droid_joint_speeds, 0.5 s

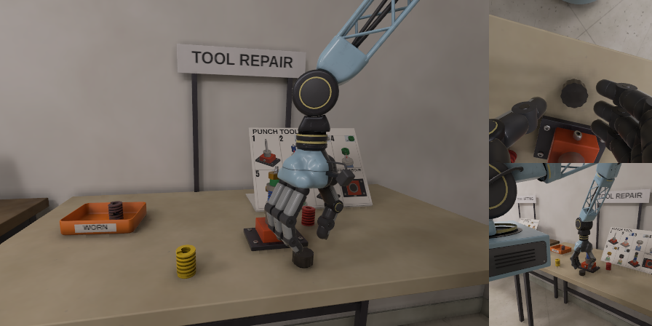R joints 2 63 39 108 -69 37 -36, 593 297 889, 0 0 -100, -49 87 0, 62, tips 0 -44 176, 30 41 178, 0 41 178, -30 41 178. Torso joints 689. Camera 90 371 1124, 98 11 -18, 11 -99 1

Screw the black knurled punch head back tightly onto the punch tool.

[-0.08, 0.09, -0.10, -0.04, -0.09, -0.08, 0.07, 0.65, 0.000, 0.009, -0.001, 0.000, -0.006, 0.000, 0.000, -0.007, 0.000, 0.000, -0.007, 0.000, 0.000]
